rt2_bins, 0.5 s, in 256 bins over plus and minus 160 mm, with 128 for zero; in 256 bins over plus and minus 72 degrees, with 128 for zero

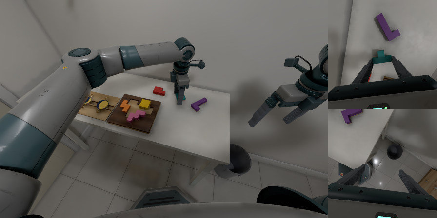R 358 -429 148, 0 0 -100, 0 -100 0, 128. L 606 -132 48, 0 0 -100, -100 -6 0, 70. Camera 129 -11 568, 61 -6 -79, -10 -100 0

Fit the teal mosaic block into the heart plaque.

0 128 128 128 128 128 128 0 125 144 147 128 128 123 138
